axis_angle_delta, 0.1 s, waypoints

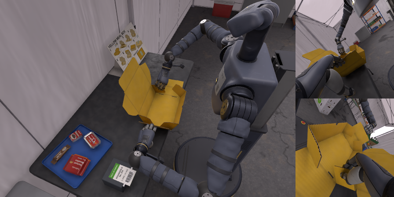R 441 -207 830, 30 5 -95, -14 99 1, 0, tips 16 41 124, 21 54 125, 4 50 125, -11 48 120, -27 49 109. L 404 216 871, -3 -51 -86, 4 86 -51, 85, tips 15 3 124, 21 -97 125, 4 -96 125, -12 -97 122, -28 -96 106. Base. Camera 272 733 1759, 19 -65 -73, -97 -25 -3

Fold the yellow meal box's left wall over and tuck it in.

right position: -0.1 0.0 -0.1; rotation: 0.01 -0.96 0.26 0.5; gripper: 0.1; thumb: -0.1 2.7 -1.3; index: -0.2 -2.0 -1.0; middle: 0.0 -0.6 -0.3; ring: -0.1 0.0 0.0; little: 0.0 0.0 0.0
left position: -0.1 -3.2 1.6; rotation: 0.48 -0.01 0.88 1.4; gripper: 8.5; thumb: 0.0 0.0 0.0; index: 0.0 0.0 0.0; middle: 0.1 0.0 0.0; ring: 0.0 0.0 0.0; little: 0.0 -0.2 0.0
base: 0.0 0.0 0.0
